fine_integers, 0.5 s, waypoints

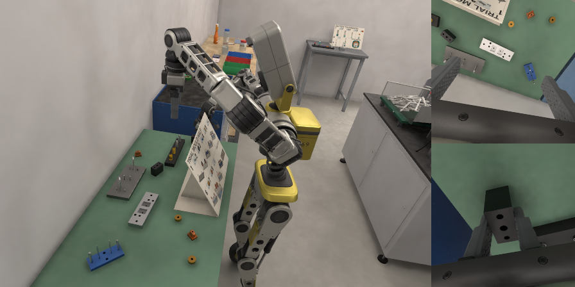R 351 -366 35, 23 -6 -97, 25 97 0, 30. L 431 178 499, 0 0 -100, 0 100 0, 110. Base. Camera 367 1006 910, -8 -83 -55, -100 3 9
35099,-36567,3517,3700,28766,-487,2978,43087,17791,49865,-22,31411,-7,11000,0,0,0

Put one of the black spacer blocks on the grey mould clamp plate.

35120,-36561,8682,3487,28814,-426,1972,43087,17835,49865,-19,31409,-19,11000,5,-5,4
